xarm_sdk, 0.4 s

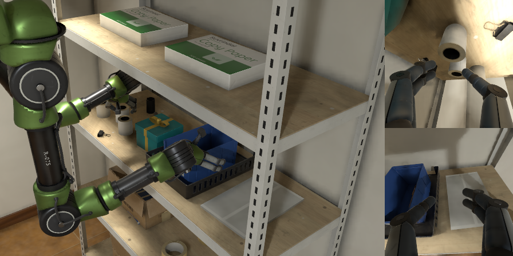R 592 -246 1130, 85 1 -53, 1 -100 0, 52, tips 0 -35 146, 12 34 147, -12 34 147. L 615 338 1056, 45 37 -81, -75 65 -13, 50, tips 0 34 145, 12 -33 147, -12 -33 147. Camera -239 -1150 1933, 55 67 -49, 78 -62 3
right.set_servo_cartesian([591.7, -245.5, 1130.2, -179.5, -58.0, -0.1])
right.set_gripper_position(352)
right.move_thumb(0.0, -35.3, 145.7)
right.move_index(11.5, 34.0, 146.9)
right.move_middle(-11.5, 34.0, 146.9)
left.set_servo_cartesian([614.8, 338.3, 1056.3, -171.2, 34.9, -125.6])
left.set_gripper_position(335)
left.move_thumb(0.0, 34.1, 145.4)
left.move_index(11.5, -32.7, 146.5)
left.move_middle(-11.5, -32.7, 146.5)

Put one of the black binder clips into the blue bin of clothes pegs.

right.set_servo_cartesian([591.6, -245.3, 1130.3, -179.5, -58.0, -0.1])
right.move_thumb(0.0, -35.6, 145.7)
right.move_index(11.5, 34.0, 147.2)
right.move_middle(-11.5, 34.0, 147.2)
left.set_servo_cartesian([609.7, 322.7, 1055.7, -183.0, 26.3, -146.5])
left.set_gripper_position(336)
left.move_thumb(0.0, 34.0, 146.1)
left.move_index(11.5, -32.8, 146.5)
left.move_middle(-11.5, -32.8, 146.5)
